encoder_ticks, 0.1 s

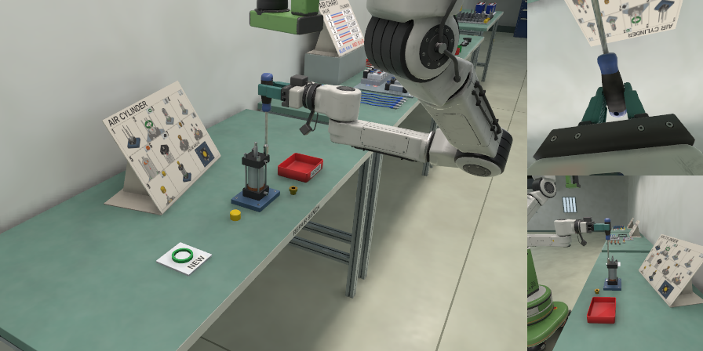R joints 108 50 -113 115 -42 -1 86, 820 -156 339, 97 25 1, -25 97 0, 33. Torso joints 570. Base. Camera -52 676 684, 65 -61 -45, -68 -73 1
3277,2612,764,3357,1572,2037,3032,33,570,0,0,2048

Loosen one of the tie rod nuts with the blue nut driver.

3256,2626,805,3303,1611,2186,3015,1,569,0,0,2048
